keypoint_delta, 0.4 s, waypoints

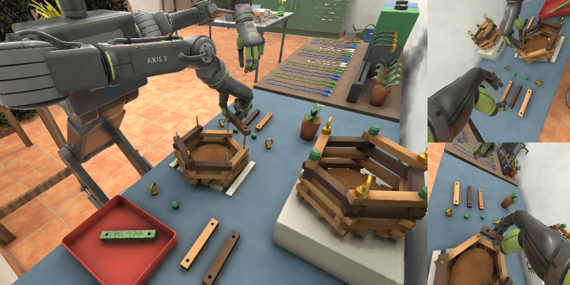R 47 342 551, -1 100 0, 91 1 41, 14, tips 15 33 124, 24 61 125, 6 62 125, -10 42 56, -22 42 51. L 103 280 783, -1 100 -1, -37 0 93, 34, tips 15 -22 124, 24 -71 125, 7 -71 125, -10 -40 66, -21 -39 60. Base. Camera 482, -2 62 78, 100 3 0

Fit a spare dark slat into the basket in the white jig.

R500510500512501505487500494t501511497i499495499m500495498r500500500l500500500 L500500500498500504502500496t500501500i500499500m500499500r500500499l499500499 B500500500
